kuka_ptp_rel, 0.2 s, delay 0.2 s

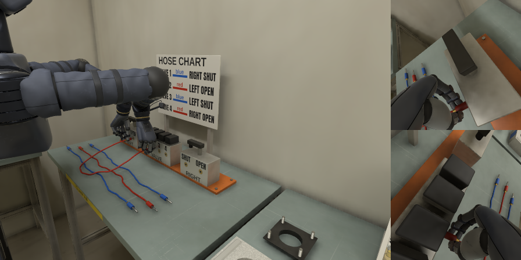R joints 93 4 -110 87 -87 83 -13, 475 43 68, -5 42 -91, 6 -91 -42, 5, tips 13 36 124, 24 57 125, 5 56 125, -10 40 63, -21 39 56. L joints 97 45 -116 113 -94 87 -6, 443 220 68, 8 -32 -94, 26 -91 33, 6, tips 13 -36 124, 22 -57 126, 6 -56 125, -10 -40 63, -21 -39 57. Torso joints 696. Base. Camera 126 -841 465, 54 78 -31, 82 -57 1

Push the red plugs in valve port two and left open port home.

R: PTP_REL {A1 -0.36, A2 -0.52, A3 0.02, A4 -2.06, A5 0.10, A6 0.10, A7 -1.49}
R: GRIP(0.0)
R: SET_ring({ring_x 0.1, ring_y -0.1, ring_z -1.6})
R: SET_little({little_x -0.6, little_y 0.1, little_z -1.6})
L: PTP_REL {A1 -0.27, A2 -0.37, A3 0.12, A4 -1.49, A5 0.12, A6 -0.16, A7 -1.39}
L: GRIP(0.0)
L: SET_thumb({thumb_x -0.1, thumb_y -1.0, thumb_z 0.3})
L: SET_index({index_x 0.2, index_y 1.0, index_z 0.2})
L: SET_ring({ring_x 0.1, ring_y 0.1, ring_z -2.7})
L: SET_little({little_x -0.8, little_y -0.7, little_z -0.8})
